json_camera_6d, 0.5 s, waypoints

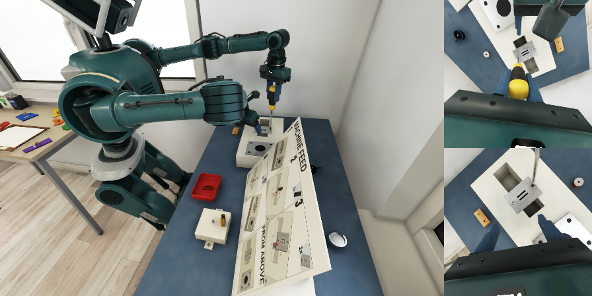R 122 -87 872, 39 43 81, 74 37 -55, 80. L 207 -206 820, 7 79 61, -58 -47 67, 29. Base. Camera 577, -7 -78 -62
{"right": {"position": [0.122, -0.087, 0.872], "rotation": [0.540, -0.824, 0.171, 0.744, 0.372, -0.555], "gripper": 0.080}, "left": {"position": [0.207, -0.206, 0.820], "rotation": [-0.814, 0.399, -0.422, -0.577, -0.471, 0.668], "gripper": 0.029}, "base": [0.000, 0.000, 0.000]}

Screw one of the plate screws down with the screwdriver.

{"right": {"position": [0.123, -0.087, 0.872], "rotation": [0.543, -0.822, 0.171, 0.742, 0.374, -0.556], "gripper": 0.080}, "left": {"position": [0.207, -0.212, 0.815], "rotation": [-0.756, 0.445, -0.480, -0.651, -0.437, 0.620], "gripper": 0.000}, "base": [0.000, 0.000, 0.000]}
